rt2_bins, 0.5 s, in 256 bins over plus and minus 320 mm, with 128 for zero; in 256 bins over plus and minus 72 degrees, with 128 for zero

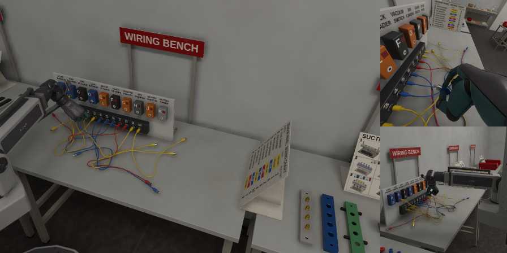R 589 168 163, 40 19 -89, 7 -98 -18, 0, tips 18 36 104, 21 59 104, 7 32 70, -8 29 64, -17 31 57. Base. Camera -146 -984 1047, 68 44 -58, 58 -81 6

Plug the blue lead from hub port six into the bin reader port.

0 128 165 128 114 136 146 254 128 126 129 128 130 129 128 128 128 128 128 128 128 128 128 128 128 128
